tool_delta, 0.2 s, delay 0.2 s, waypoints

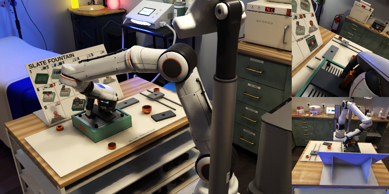R -229 669 1236, -13 98 18, 77 -2 64, 35, tips 21 29 165, 22 108 168, 9 62 103, -14 57 89, -31 56 81. Base. Camera 740, -2 43 90, 100 5 0

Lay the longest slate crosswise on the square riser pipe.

R503500490499500500504t499497501i500500500m500500502r500500503l501500502 B500501500
